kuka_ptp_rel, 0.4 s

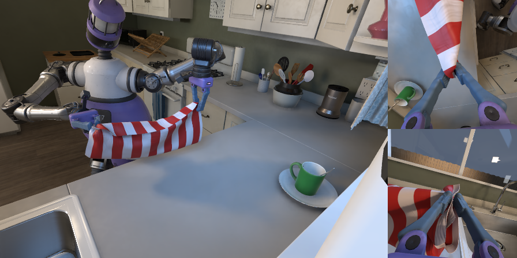R joints 75 -1 -78 85 -22 -35 -91, 566 225 1138, 66 72 20, 73 -68 0, 4. L joints 11 120 2 97 122 -100 -38, 350 522 1147, 0 0 -100, -71 -71 0, 4. Torso joints 188. Camera 1100 587 1471, -87 -9 -49, -14 99 7

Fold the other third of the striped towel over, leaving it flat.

R: PTP_REL {A1 -0.31, A2 1.42, A3 -0.47, A4 2.34, A5 0.68, A6 -1.02, A7 -0.39}
R: GRIP(6.5)
L: PTP_REL {A1 0.67, A2 -0.31, A3 -0.51, A4 0.85, A5 -0.23, A6 0.17, A7 0.49}
L: GRIP(1.0)
